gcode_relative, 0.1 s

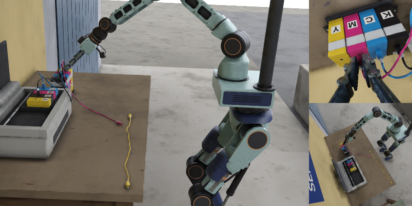R 784 -151 152, 68 0 -74, 0 100 0, 11. Base. Camera 370 1741 737, 0 -93 -37, -100 -1 4

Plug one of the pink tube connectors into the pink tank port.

G91 G1 X0.0 Y0.0 Z0.0 A0.0 B0.0 C0.0 S0.0
